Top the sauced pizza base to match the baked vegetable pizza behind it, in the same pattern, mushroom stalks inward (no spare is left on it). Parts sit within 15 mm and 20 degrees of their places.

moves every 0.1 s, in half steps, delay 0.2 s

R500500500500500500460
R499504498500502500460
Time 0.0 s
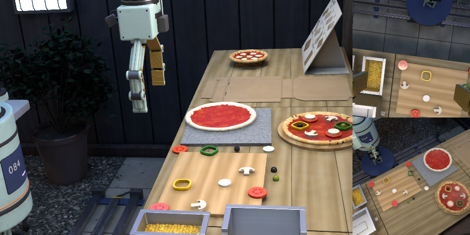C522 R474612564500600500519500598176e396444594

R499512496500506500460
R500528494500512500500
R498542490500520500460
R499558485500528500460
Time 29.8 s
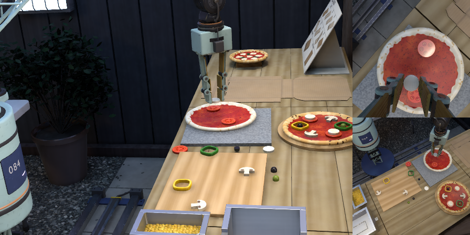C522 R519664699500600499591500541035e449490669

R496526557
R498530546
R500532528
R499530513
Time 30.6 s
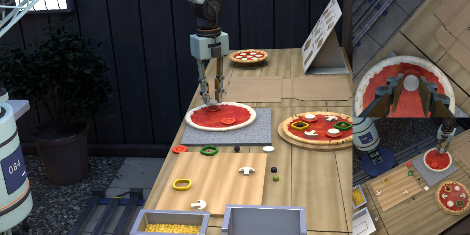C522 R518674719500600499591500541035e451500683

R501514502
R500512500
hold
hold
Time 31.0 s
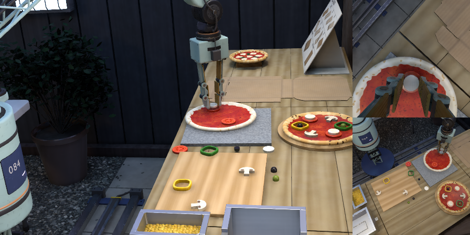C522 R518677719501600500591500541035e452502683

hold
hold
R500500500500500500517
hold
hold
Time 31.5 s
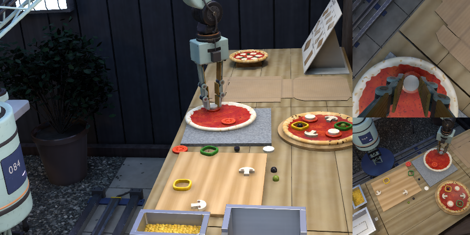C522 R518678719501600500591499541035e453502683

hold
hold
hold
hold
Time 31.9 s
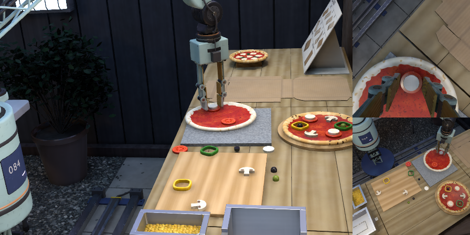C522 R518678719501600500591499541052e453502683

hold
R502492499
R503484497
R502470495500502500500
R503460490
R508454476500506500500
R517454455500512500500
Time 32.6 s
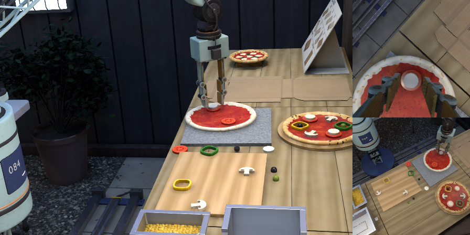C522 R519675719501600500591499540052e451500682

R530464431499514503500
R541474414499514503500
R546484406501516502500
R545488404500516500500
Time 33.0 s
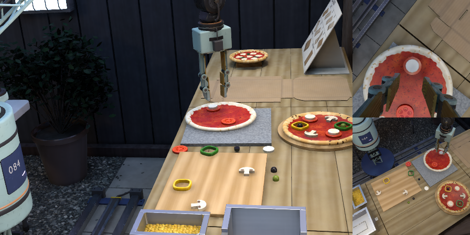C522 R522665709501600500594499534052e450494675

R548498405497516499500
R545504409497516499500
R544506411498516501500
R544504411497516499500
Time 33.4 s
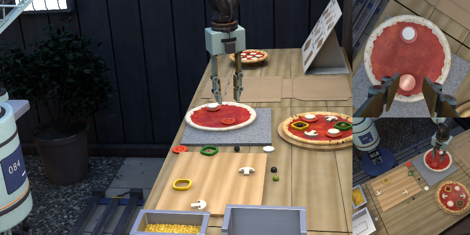C522 R532663689500600501597499522052e455493661

R543506414497516499500
R537510411497516499500
R539512411497516499500
R542512412497516499500
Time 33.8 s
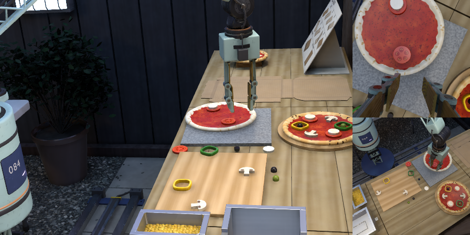C522 R541664670500600501599500510052e461496650

R543516409497516499500
R542522407499516498500
R534534415499514496500
R530540427497512497500
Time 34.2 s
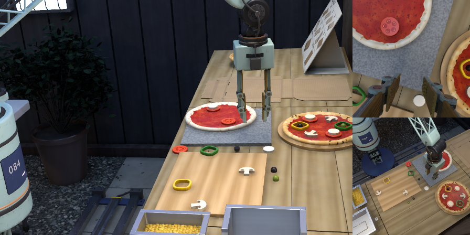C522 R550667651499600500600501498052e467500638

R520542452497510497500
R513540472497508499500
R504528488
R501520497497502497500
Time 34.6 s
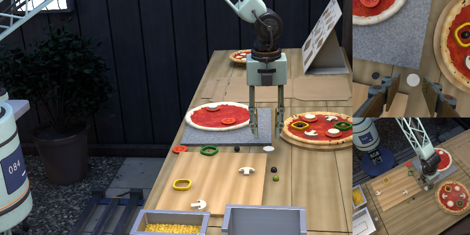C522 R557675635499600501599501489052e473508628

R498510501499502496500
hold
R500500500
hold
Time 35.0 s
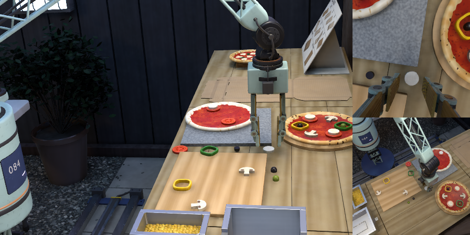C522 R557679634500600500599500486052e475511628

hold
hold
R501506502
R501512504
R502520506
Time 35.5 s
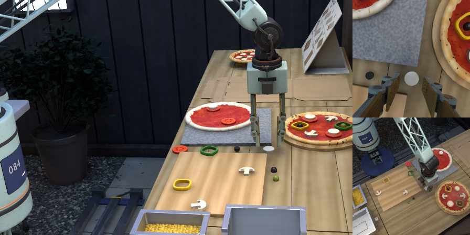C522 R557679634501600500599499486052e474511628

R502522506
R501522504
R498518501
R498510501
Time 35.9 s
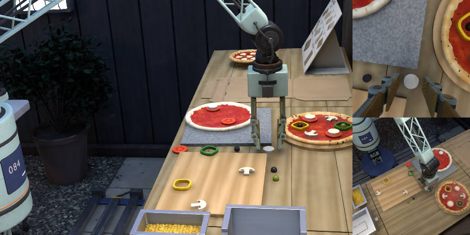C522 R558683635500600500599500486052e476513629

hold
R500504500500500500481
hold
hold
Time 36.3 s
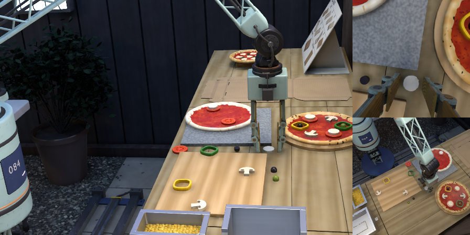C522 R558685635500600500599500486052e477515629

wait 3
R500502500500500500497
hold
hold
R500494500
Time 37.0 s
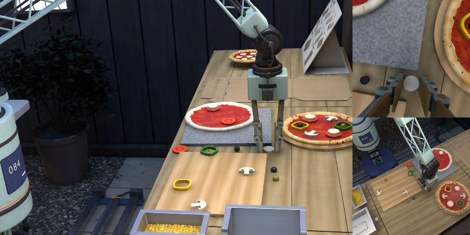C522 R558685635500600500599500486035e477515629

R498480501
R497458503500496500500
R493442511500490500500
R483436534500484500500
R471436560500480500500
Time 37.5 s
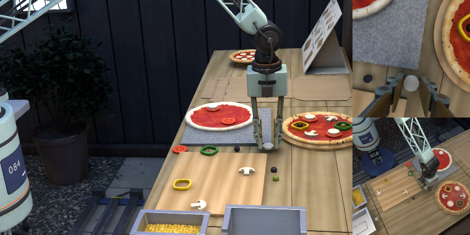C522 R557681635501600500599499487035e475511629

R461450579499476503500
R457466586499476503500
R456480589499476503500
R456490589501476502500
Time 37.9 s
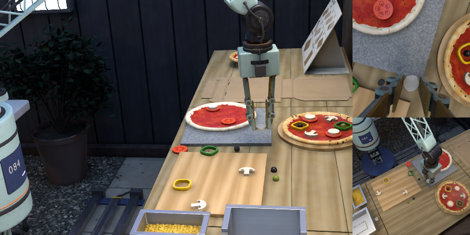C522 R552668646502600500600498501035e467501635

R456498587501476504500
R452506588501476504500
R449514587501478502500
R452520582501478502500
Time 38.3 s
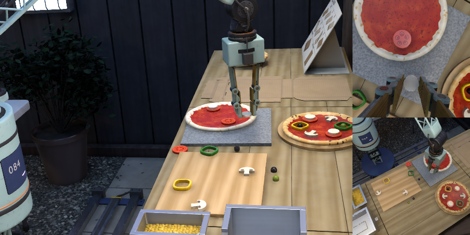C522 R542665665502600499598499519035e461496647

R460530564503480501500
R472538545503484501500
R483536523503490503500
R493528509503494503500
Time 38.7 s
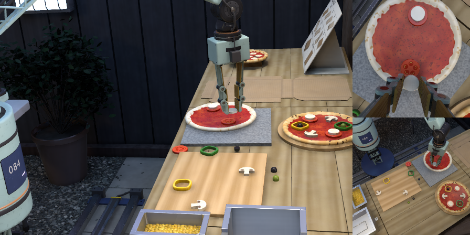C522 R532669682501600499594499535035e458495659

R500518500503496501500
R502516499
R503514501
R500514500
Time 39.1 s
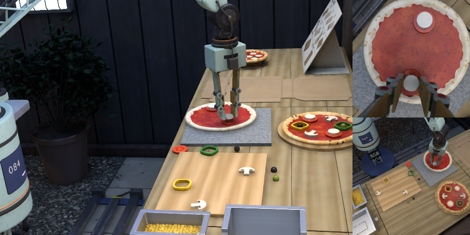C522 R530676685500600499591500541035e460499662

R500506500
hold
hold
R500500500
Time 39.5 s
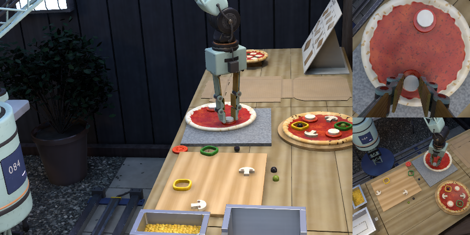C522 R530678686500600500591500541035e461501662

R500502500500500500515
hold
hold
hold
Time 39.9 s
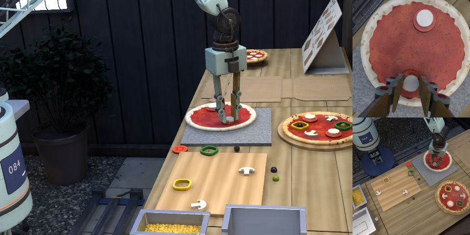C522 R530678686500600500591500541035e461501662

hold
hold
R500492500
R502482499
R502466495500498500500
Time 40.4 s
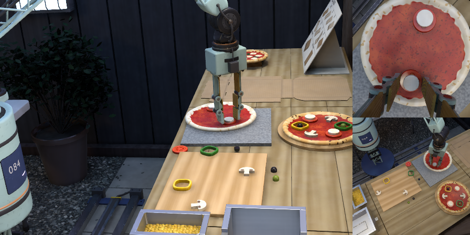C522 R530678686500600500591500541050e461501662

R505456485500494500500
R511452466500486500500
R518454446500478500484
R524468423501474502500
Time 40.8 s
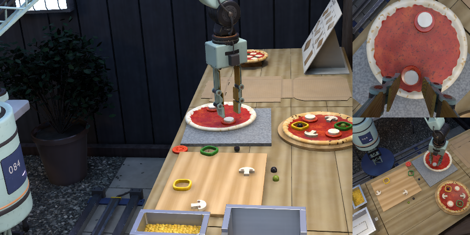C522 R531670683501600500590499544050e459497660

R528476409501472502500
R531484399498470501500
R530486397498470501500
R529494395498470501500
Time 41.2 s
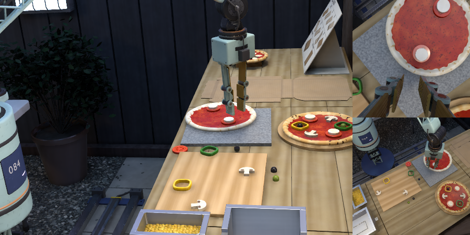C522 R536664666501600501579499561034e458492649

R531504394497472499500
R531508394497472499500
R529508395497470499500
R531508394497470499500
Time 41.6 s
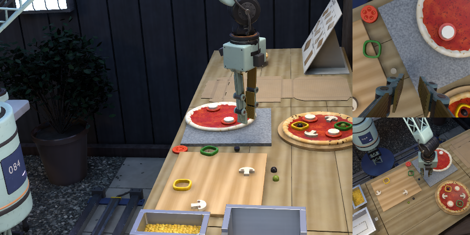C522 R543663644500600501564499577034e461493635

R531512399497472499500
R531518401497472499500
R534524402497472499500
R530528408497472499500
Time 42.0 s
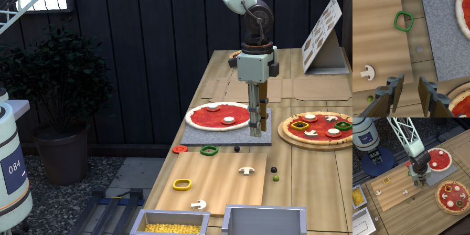C522 R549665622500600501545499589034e465497621

R524534421497474497500
R516540445497480497500
R508542465497486497500
R505536485497490497500
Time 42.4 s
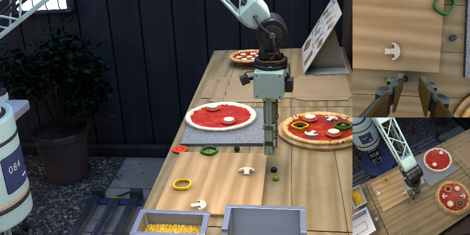C522 R555671603500600501526499597034e470504609

R501522497497494499500
R501510502
R501504502499500498500
hold
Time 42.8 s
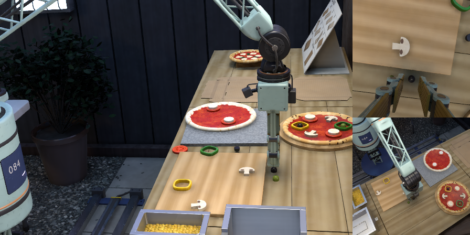C522 R556678600499600501519499598034e474510607

hold
R500508500
R500518500
R501526502
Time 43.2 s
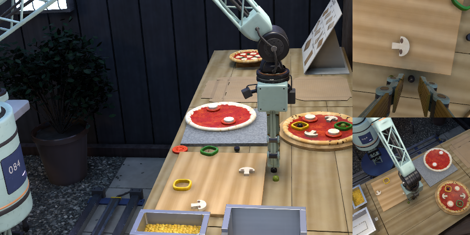C522 R556678600500600501519499598034e473509607

R501528502
R501524502
R500520500
R500512500
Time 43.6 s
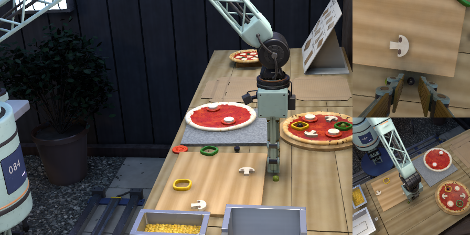C522 R556683600500600500519499598034e475513607

hold
hold
R500506500500500500490
R500506500500500500490
R500506500500500500490
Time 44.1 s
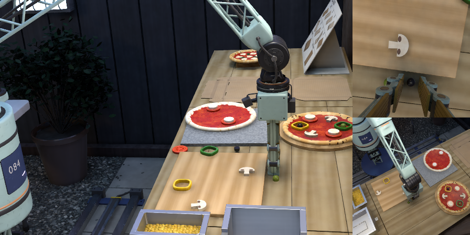C522 R556685600500600500519500598034e476514607

R500504500500500500490
hold
hold
hold
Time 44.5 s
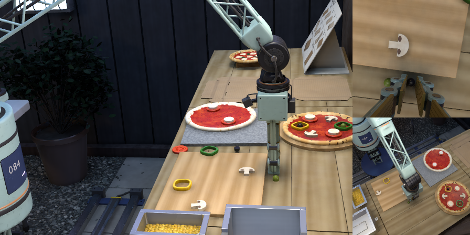C522 R556685600500600500519500598018e476514607

hold
R500498500
R498492501
R499478503
R500464506
R494450513
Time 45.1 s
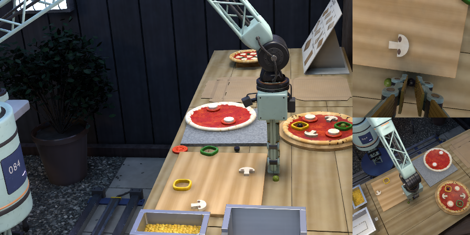C522 R556684600501600500519500598018e476514607

R489442521
R479440540
R471446560
R462454576
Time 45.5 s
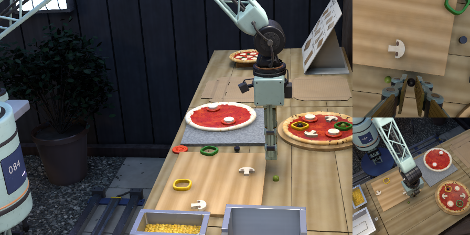C522 R554673604502600500519499598018e472506609

R457462586
R455472591
R458478594
R459488596
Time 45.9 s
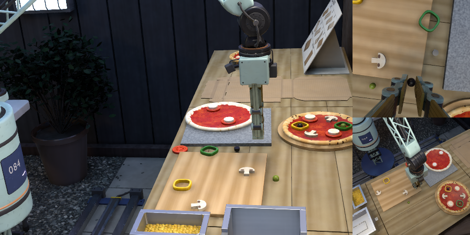C522 R546664621502600500519500598018e464495619

R457494595
R456496593
R457494595
R455498596
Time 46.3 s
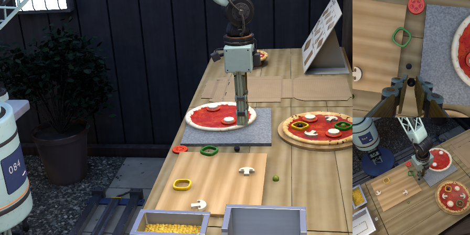C522 R537661641502600499519500598018e459489631

R453498597
R453500592
R454506590
R457512591
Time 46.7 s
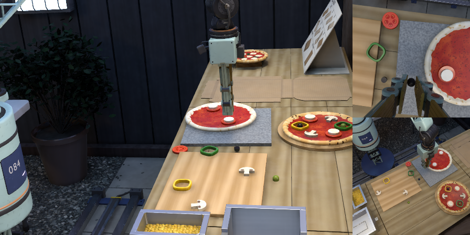C522 R527660662501600499519500598018e454485644

R460516592
R460518594
R460520594
R461522589
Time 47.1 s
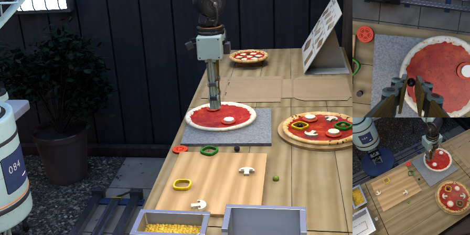C522 R518663681501600499519501598018e450485657

R464528580
R471534564
R478540549
R485540529
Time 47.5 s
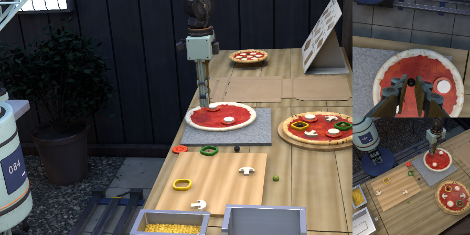C522 R510669700501600499519501598018e447488670

R493536515
R500526504
R502518499
R499512498
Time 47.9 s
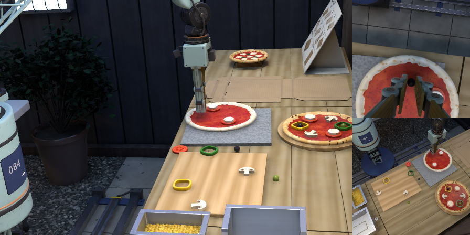C522 R507677706500600500519500598018e449493676

R497514499
R500514500
R500510500
R500506500
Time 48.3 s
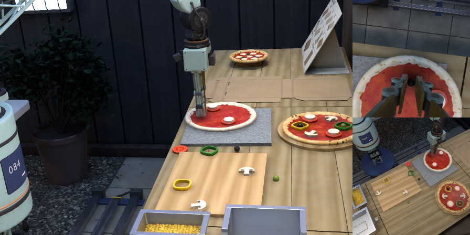C522 R507680705500600500519499598018e451495677

hold
hold
R500502500500500500516
hold
hold
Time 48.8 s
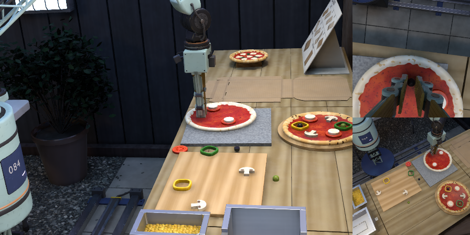C522 R507681705500600500519500598018e451496677

hold
hold
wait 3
R500498500
R500492500
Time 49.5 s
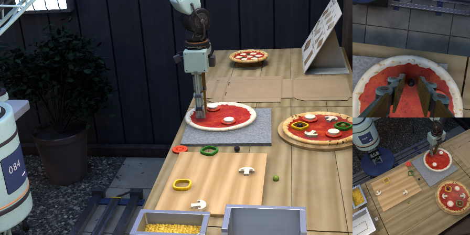C522 R507681705500600500519499598033e451496677

R500478500
R502466499
R505452490
R509448478
